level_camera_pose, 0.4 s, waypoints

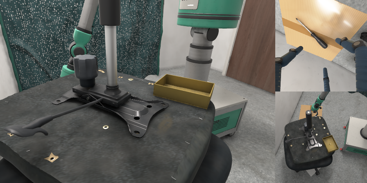R -389 461 817, -34 93 -12, 93 35 14, 128. Camera 829, 1 43 90, 100 -3 0
R403615454466593488593535514128

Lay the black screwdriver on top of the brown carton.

R402615454466593488592535514128
